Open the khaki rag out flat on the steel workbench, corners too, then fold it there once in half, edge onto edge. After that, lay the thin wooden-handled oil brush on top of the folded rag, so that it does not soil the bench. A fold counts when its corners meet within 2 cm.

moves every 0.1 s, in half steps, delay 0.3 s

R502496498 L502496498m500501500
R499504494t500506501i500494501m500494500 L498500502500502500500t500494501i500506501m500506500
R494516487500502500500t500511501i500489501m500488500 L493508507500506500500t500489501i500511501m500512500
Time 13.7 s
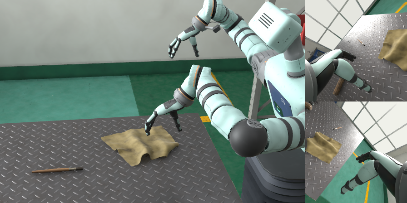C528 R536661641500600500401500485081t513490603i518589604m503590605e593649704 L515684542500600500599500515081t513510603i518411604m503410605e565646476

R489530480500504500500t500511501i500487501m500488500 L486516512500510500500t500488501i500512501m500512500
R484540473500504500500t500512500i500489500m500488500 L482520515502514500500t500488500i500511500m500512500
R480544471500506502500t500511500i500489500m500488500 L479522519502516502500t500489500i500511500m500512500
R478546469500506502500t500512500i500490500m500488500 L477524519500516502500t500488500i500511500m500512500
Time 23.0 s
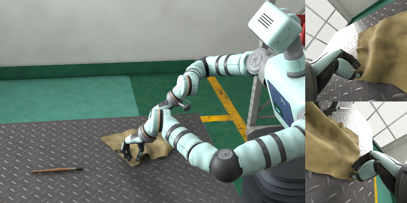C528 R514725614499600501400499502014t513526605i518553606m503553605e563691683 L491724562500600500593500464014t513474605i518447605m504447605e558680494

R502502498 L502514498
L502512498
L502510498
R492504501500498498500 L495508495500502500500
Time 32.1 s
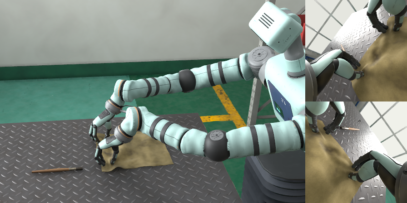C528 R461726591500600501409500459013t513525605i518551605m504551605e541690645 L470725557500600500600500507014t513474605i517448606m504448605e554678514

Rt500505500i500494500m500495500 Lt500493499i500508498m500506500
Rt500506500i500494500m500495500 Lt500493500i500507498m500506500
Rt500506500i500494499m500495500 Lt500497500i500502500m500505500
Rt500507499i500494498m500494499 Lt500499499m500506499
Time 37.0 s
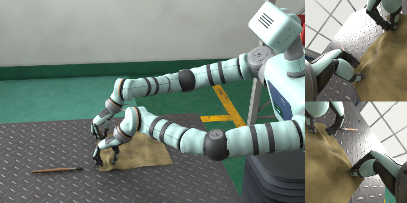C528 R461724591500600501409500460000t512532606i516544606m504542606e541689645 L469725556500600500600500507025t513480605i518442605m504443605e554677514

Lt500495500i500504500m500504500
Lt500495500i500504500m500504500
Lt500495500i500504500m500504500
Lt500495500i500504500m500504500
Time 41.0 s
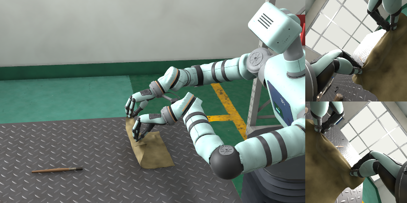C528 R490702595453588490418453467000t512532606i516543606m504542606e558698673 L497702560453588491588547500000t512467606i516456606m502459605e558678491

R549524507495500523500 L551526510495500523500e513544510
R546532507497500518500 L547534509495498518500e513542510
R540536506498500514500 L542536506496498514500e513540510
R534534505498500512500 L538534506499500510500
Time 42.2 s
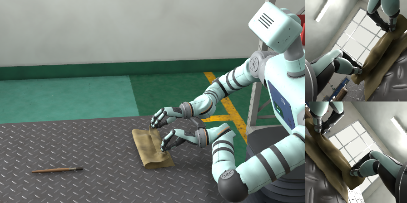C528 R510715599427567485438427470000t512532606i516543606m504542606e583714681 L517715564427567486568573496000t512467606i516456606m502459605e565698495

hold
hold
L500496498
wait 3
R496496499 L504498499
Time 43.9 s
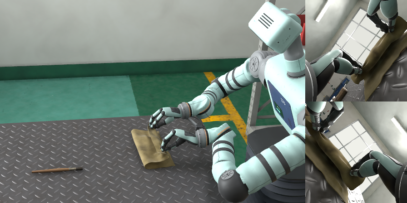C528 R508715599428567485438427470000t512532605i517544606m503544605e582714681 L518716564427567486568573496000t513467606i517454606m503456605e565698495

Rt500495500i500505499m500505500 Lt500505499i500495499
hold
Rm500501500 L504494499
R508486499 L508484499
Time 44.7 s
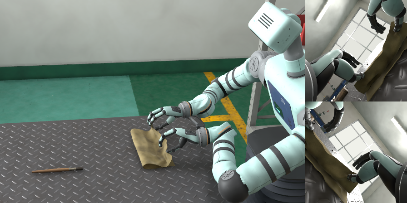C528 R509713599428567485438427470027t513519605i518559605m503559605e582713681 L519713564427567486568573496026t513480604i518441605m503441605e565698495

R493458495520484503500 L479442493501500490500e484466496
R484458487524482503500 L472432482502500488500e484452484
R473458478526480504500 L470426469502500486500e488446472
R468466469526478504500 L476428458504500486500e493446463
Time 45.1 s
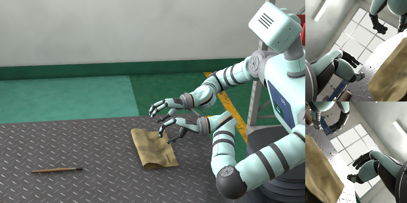C528 R510705599428568486441429462027t513519605i518559605m503559605e579708684 L517703564430570486571571496026t513480604i518441605m503441605e563696495

R469476463524480503500 L485438453504502484500
R471482461526480502500 L489448452503502478500
R473486464526478502500 L493454452503500476500
R471488463526478504500 L495454453506500475500
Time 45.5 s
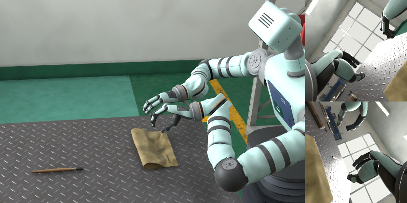C528 R503698594428568488450437440027t513519605i518559605m503559605e567695685 L512689557438577488578563498026t513480604i518441605m503441605e561685489

R470488459528478504500 L495454449504500474500
R468488455528478502500 L494454443504500474500e514454458
R465490452526478502500 L497452439506502475500
R463490450526478504500 L497450437506502475500
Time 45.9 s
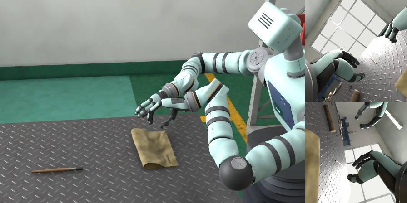C528 R495696585428569491465452420027t513519605i518559605m503559605e555683678 L510678545456589491590544499026t513480604i518441605m503441605e563674479

R463490448526478504500 L497450435504500474500
R465492450526478502500 L499452439503500476500
R468492453524480501500 L498454443505502479500
R472494457520482501500e471458447 L498460447503502478500
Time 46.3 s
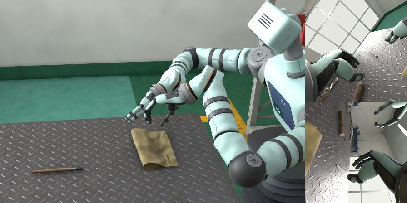C528 R487695575428569493478467408027t513519605i518559605m503559605e547676671 L509670533472596495596528499026t513480604i518441605m503441605e566666472

R473494462520484503500 L499464453503500482500
R476492468518486503500 L500468460502500484500
R482492473514488502500 L499470465502500486500
R485494478512490502500 L500474472502500488500
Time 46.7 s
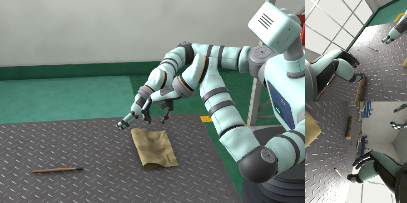C528 R480694565428569495492484402027t513519605i518559605m503559605e540666660 L509661520489599498599511498026t513480604i518441605m503441605e570658466

R488496482510492501500 L501480478501500492500
R495496491 L502488488501500496500
hold
hold
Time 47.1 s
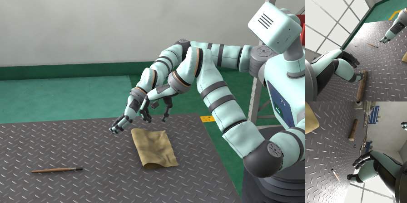C528 R475693559427568496502496400027t513519605i518559605m503559605e537660650 L508655513499600500600501498026t513480604i518441605m503441605e572652464

hold
hold
hold
R504498503 L502498502
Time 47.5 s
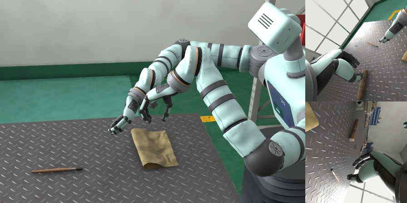C528 R474693558427568496503496400027t513519605i518559605m503559605e536660649 L508655512500600500600500498026t513480604i518441605m503441605e572652464

hold
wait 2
R509500507499504496500t500503500m500499500 L505504509t500499500m500501500
R516502514497510493500t500507498i500497499m500498499 L507514519t500495500i500502500m500502500
R521504519493514491500t500502500i500499500m500499500 L510522528t500499500i500499500m500501500
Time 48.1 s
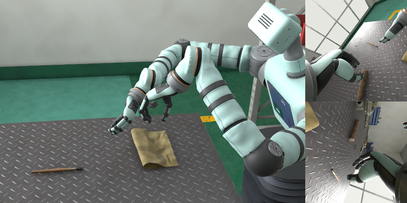C528 R475693559427568496502496400027t513519605i518559605m503559605e536660650 L508655512500600500600500498026t513480604i518441605m503441605e572652465

R525504522492518489500t500499500 L513526532500498500500t500496500i500503500m500502500
R530508527492520487500 L515532539t500502500i500501500m501500500e488524512
R534510531492524485500 L516540543m500499500e484528516
R535510535490526482500 L518542545500498500500m500499500e486524516
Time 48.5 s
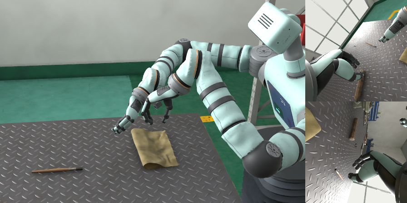C528 R479695563432573500492492401022t513523604i518558605m503558605e538661654 L510660518500600500600500499022t513477604i518442605m503443605e571654465

R537512536489526480500 L517544547
R538510534490526482500 L517542549
R537512536490526482500 L517544549500498500500
R537512536488526482500 L517544547
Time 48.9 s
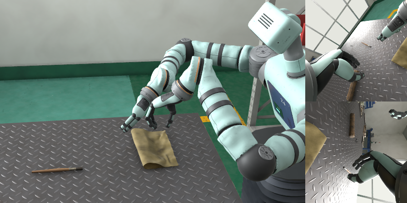C528 R487698570442581506472487405024t513521604i518558605m503558605e540662660 L513670527500600500600500500024t513479604i518443605m504442605e569658468

R537512536491526480500 L517544547
R535512535491528480500 L518542545
R536512533490528482500 L518542545500498500500
R534510533490526482500 L518542545e481532532
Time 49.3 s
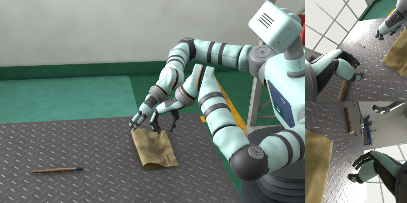C528 R495702578456589509451485414024t513521604i518558605m503558605e543663666 L516681538500600499600500501024t513479604i518443605m504442605e565662473

R532512531491526480500 L516540543
R530512529491526480500 L514540540502498498500
R530510529490526482500 L515536537
R528510528490526482500 L515534535500498500500
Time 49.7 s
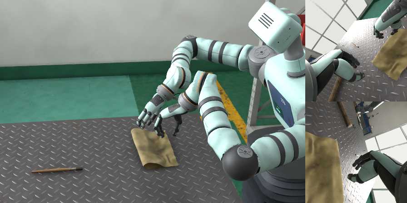C528 R502705585468594510435486426024t513521604i518558605m503558605e546663670 L519690547500600499600500502024t513479604i518443605m504442605e563665477

R526510526488528482500e510492514 L513532534
R525510524489528480500 L511532532
R521510521490526482500 L512530528
R519510521492522485500 L510528526500498500500
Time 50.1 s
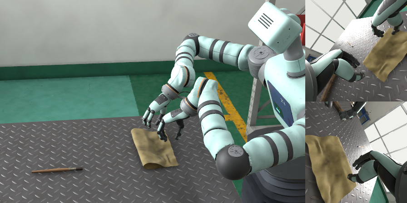C528 R508708591484598507419491442024t513521604i518558605m503558605e549663675 L522699555500600500600500503024t513479604i518443605m504442605e560670483

R521510521492520485500 L510530526
R525516524495512491500 L512538530
R529524524 L511546534
R523528520 L510548530e504546527
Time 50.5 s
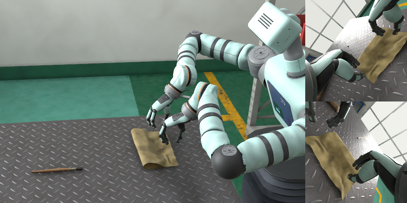C528 R513711596497600501409498458024t513521604i518558605m503558605e551661678 L524706562500600499600500504024t513479604i518443605m504442605e558674489

R514530514 L505544519
R505532507 L501538508
R500530500 L500532500
R498524498 L498524498
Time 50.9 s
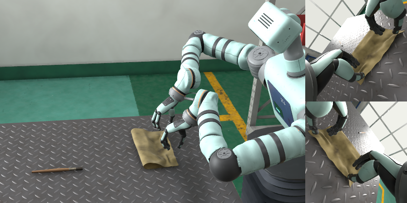C528 R518717601500600499408499462024t513521604i518558605m503558605e555662683 L526717569501600499600499504024t513479604i518443605m504442605e558681495

R498516498 L498516498
R500506498 L502508498
hold
hold
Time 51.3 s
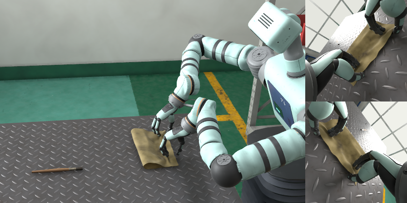C528 R518724602500600499408500462024t513521604i518558605m503558605e556666683 L525724569501600500600500504024t513479604i518443605m504442605e559687496

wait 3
R500496498 L501494496
hold
R501496496 L502496498
hold
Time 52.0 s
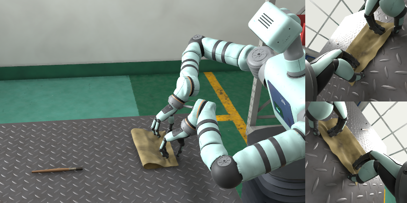C528 R518725602500600499408500462024t513521604i518558605m503558605e555667683 L525725569500600500600500504024t513479604i518443605m504442605e559688496

hold
Rt500502500i500498500m500497500 Lt500498500i500501500m500503500
Rt500504500i500496500m500495500 Lt500496500i500503500m500505500
Rt500504500i500496500m500495500 Lm500505500
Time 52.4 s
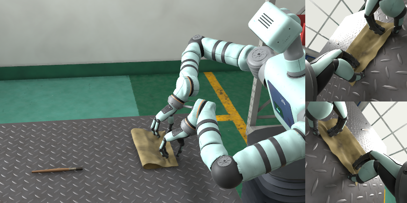C528 R517725601500600499408500462024t513521604i518558605m503558605e555667683 L525725569500600500600500504024t513479604i518443605m504442605e559687496

Rt500504500i500496500m500495500 Lt500497500i500503500m500505500
Rt500504500i500496500m500495500 Lt500497500i500504500m500505500
Rt500504500i500496500m500495500 Lm500505500
Rt500504500i500495500m500495500 Lt500497501i500504501m500505500
Rt500504500i500495500m500494500 Lt500497501i500504501m500505500
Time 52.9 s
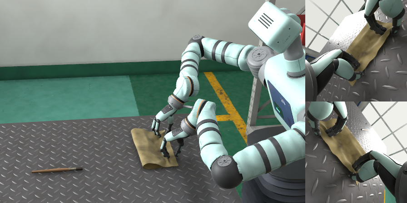C528 R517725601500600499408500462015t513525604i518554605m503552605e555667683 L525725569500600500600500504016t513475604i517446605m504447605e559687496

Rt499504500i500495500m500494500 Lt500496500i500505500m500505500
Rt499504500i500495500m500494500 Lt499494500i500507500m500506500
Rt500504500i500494500m500494500 Lt499494500i500507500m500506500
Rt500505500i500494499 Lt500494500i500507499m500506500
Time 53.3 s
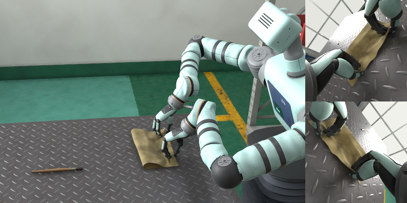C528 R517725601500600499408500462005t513529604i518549605m503546606e555667683 L525725569500600500600500504008t513472605i517450606m504453606e559687496

Rt500506500i500494498 Lt500494499i500506498
Rt500507499i500494498 Lt500493499
Ri499496499m500496498 Li500502499m500502498
Rt501511496i498493498m501495497 Lt501490497i499505499m500504498
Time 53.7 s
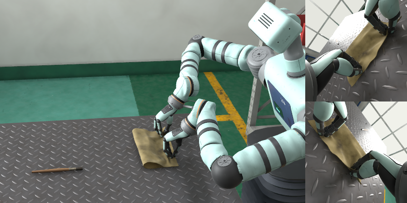C528 R517725601500600499408500462000t513532605i518543606m503540607e555667683 L525725569500600500600500504000t512467605i518458605m504460606e559687496

Rt501516494i498490496m501493496 Lt502486495i499508497m501505497
Rt502517494i499489496 Lt502485494i499510496m501506497
hold
Lm500505497
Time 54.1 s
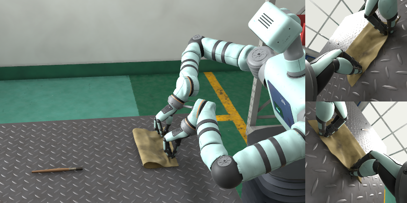C528 R517725601500600499408500462000t512533606i518543606m503540606e555667683 L525725569500600500600500504000t512464605i518457606m503461606e559687496

Lt502485495
hold
hold
hold
Li498508497
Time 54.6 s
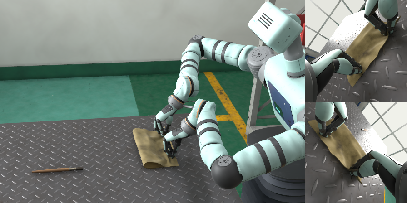C528 R517725601500600499408500462000t513533606i520541605m503538606e555667683 L525725569500600500600500504000t512464605i519460605m504462605e559687496

R502490500 L502490498
R500484500 L500484498
R498474498 L498476498
R496468497 L498468498
R496466499 L498464500502500502500
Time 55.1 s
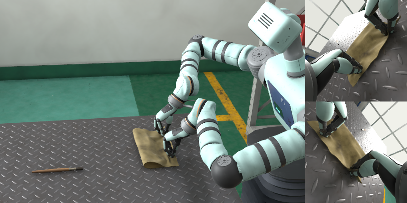C528 R517724601500600499408500462000t513533606i520541605m503538606e555667683 L524723569500600500600500504000t512463605i520460605m504462606e559687496

R498464500502500500500 L496466499t500500499i498498500m500496499
R498468498 L496470497
R498474498 L498474498i498500500m500498500
R500484498 L500484498t501495499i499504499m500501500
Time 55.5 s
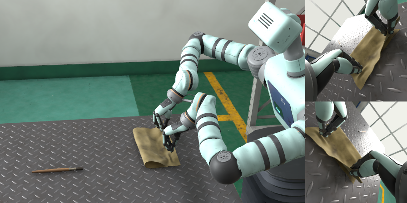C528 R516717601500600500408500462000t513533606i520541605m503538606e555662683 L523717569500600500600500504000t512463605i520459605m504461605e558683496

Lt501494499
Lt501496499i500504499
Lt501498499i500502499m500500499
hold
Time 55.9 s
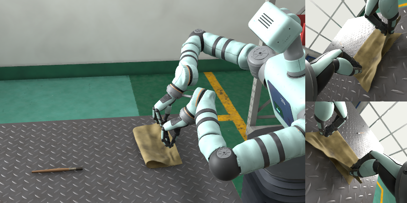C528 R516714601500600500408500462000t513533606i520541605m503538606e555661683 L523714568500600500600500504000t512464605i518457606m504459605e557680496

hold
Lt501496499
hold
hold
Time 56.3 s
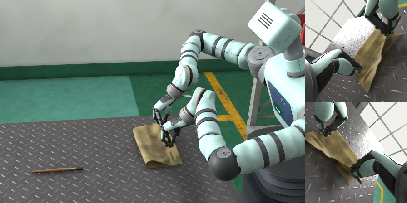C528 R516714601500600500408500462000t513533606i520541605m503538606e555661683 L523714568500600500600500504000t512465605i518459605m504458605e557680496

Lt500497499
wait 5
Li500499500
hold
Lm500501500
hold
hold
hold
hold
Lt500497498
Li501499500
hold
Lt501495499i501500500
hold
Li500499500
Lt500497499
L506498501t500499499i500498500m500499500
L513500506500498500500t500504500i501493502m500494501
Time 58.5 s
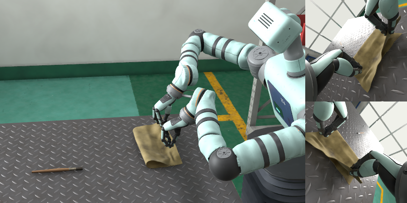C528 R516714601500600500408500462000t513533606i520541605m503538606e555661683 L523714568500600500600500504000t512465605i519459605m503459605e557680496

L519502509500494500500t500512500i501485502m500490501
L521508511500494500500t500516500i501484501m500488500
L517516511500496498500i500485500m500488500
L509522505i499491498m500491500
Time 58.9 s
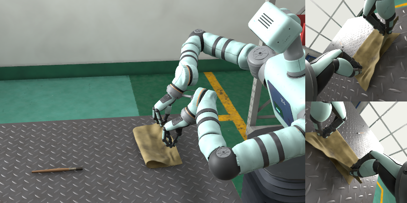C528 R516714601500600500408500462000t513533606i520541605m503538606e555661683 L524714569500600500600500506000t511467604i519457606m503456605e557680497

L506524501t501502500
L502524498i499499499
L500524498
L500520498
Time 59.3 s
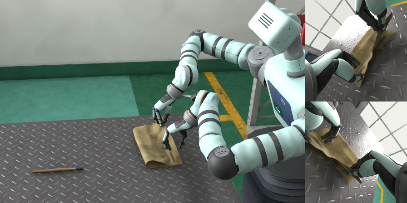C528 R516714601500600500408500462000t513533606i520541605m503538606e555661683 L527719571500600500600500508027t511481604i519441606m503442605e557682499

L502514498t500499500
L502506500
hold
hold
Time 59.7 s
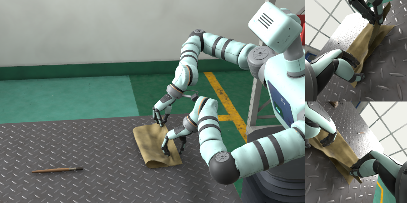C528 R516714601500600500408500462000t513533606i520541605m503538606e555661683 L526724571501600500600499508028t512481604i518441605m503441606e558686499

Lt500499500i500502500m500502500
Lt500495500i500506500m500505500
Lm500505500
Lt500495500i500506500m500506500
Lt500496500i500506500m500506500
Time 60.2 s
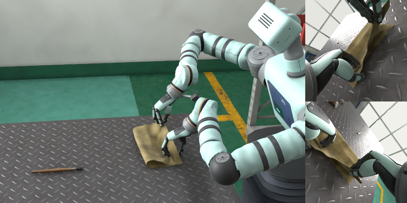C528 R516714601500600500408500462000t513533606i520541605m503538606e555661683 L526725571500600500600499508026t512480604i518442605m503442605e559687499

Lt500496500i500506500m500506500
Lt500496500i500506500m500506500
Lt500495500i499506500m500506500
Lt500495500i499507500m500506500
